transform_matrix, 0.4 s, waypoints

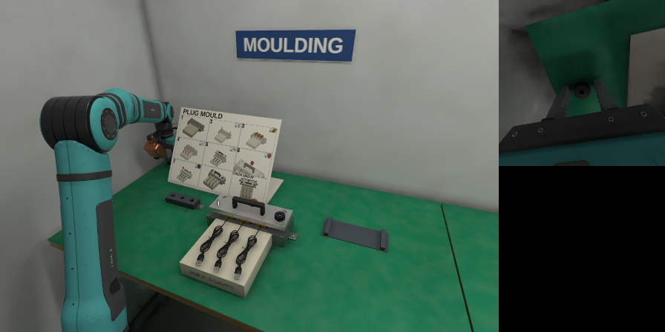R 826 69 818, 0 -1 -100, -33 -94 0, 46. Base. Camera -230 -384 1382, 87 9 -48, 8 -100 -3
matrix: 0.942 -0.335 0.000 0.826 -0.335 -0.942 -0.005 0.069 0.002 0.005 -1.000 0.818; gripper: 0.046
base: 0.000 0.000 0.000

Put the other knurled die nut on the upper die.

matrix: 0.942 -0.335 0.000 0.826 -0.335 -0.942 -0.005 0.069 0.002 0.005 -1.000 0.815
